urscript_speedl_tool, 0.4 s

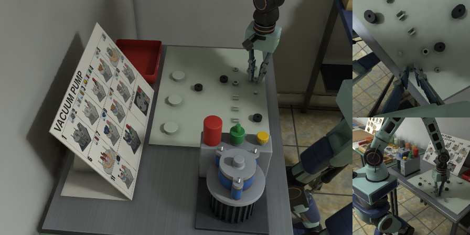R 247 835 976, 0 100 0, -89 0 45, 18. Base. Camera 873, -2 73 69, 100 2 0

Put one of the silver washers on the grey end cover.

speedl(in_tool([0.000, 0.000, -0.010, 0.00, 0.00, 0.00]), a=5)
rq_move(255)
set_base([0.000, 0.000, 0.000])
